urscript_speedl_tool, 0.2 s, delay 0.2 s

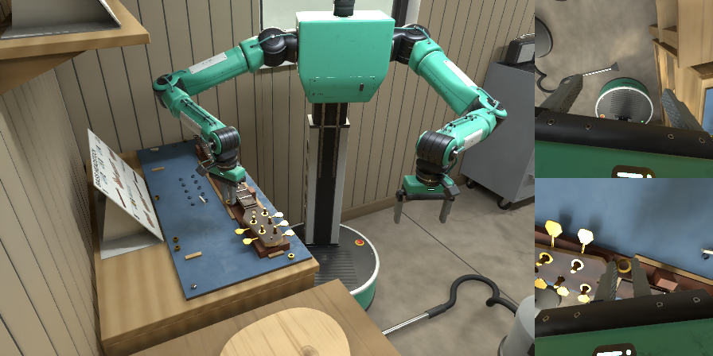R -136 705 1023, 0 100 0, -81 0 58, 20. L 392 636 819, 0 100 0, -100 0 0, 110. Base. Camera 833, -1 52 85, 100 2 0

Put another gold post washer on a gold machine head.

speedl(in_tool([-0.069, -0.240, 0.007, 0.00, 0.00, 0.00]), a=5) # right
rq_move(255) # right
speedl(in_tool([0.000, 0.000, 0.000, 0.00, 0.00, 0.00]), a=5) # left
rq_move(0) # left
set_base([0.000, 0.000, 0.00])
